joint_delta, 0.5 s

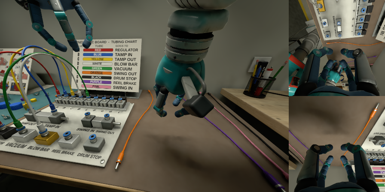R joints 119 31 -111 122 81 -55 75, 372 -64 124, 32 -2 -95, 72 65 23, 32, tips 0 -23 123, 22 0 123, 0 23 123, -23 0 123. L joints 81 55 -52 105 106 -97 -80, 420 162 264, -5 -21 -98, 86 49 -15, 32, tips 0 22 123, 23 0 123, 0 -23 123, -23 0 123. Torso joints 485. Base. Head 0 25. Camera 168 0 250, 91 0 -42, 0 -100 0

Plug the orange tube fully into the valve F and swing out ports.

R485501517472561507448499t500500500i501500499m500500500r499500500 L516474486473472487457499t500500500i500500500m500500500r500500500 B501500501
